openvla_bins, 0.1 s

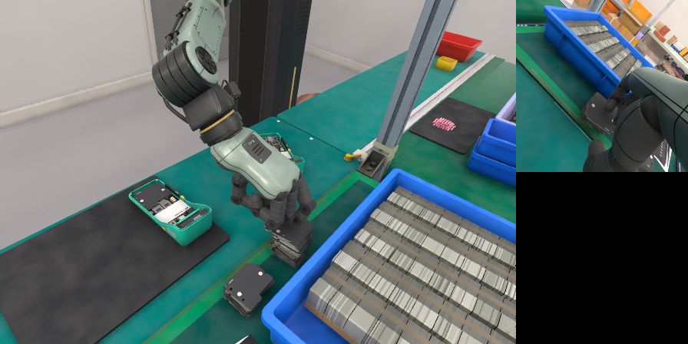R 20 74 555, 0 79 61, 88 28 -38, 32, tips 22 21 131, 21 92 133, 8 52 89, -13 49 80. Camera 460, 7 -77 -64

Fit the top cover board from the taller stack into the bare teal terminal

133 128 126 128 128 128 71 128 128 128 128 128 128 128 128 128 128 128 128
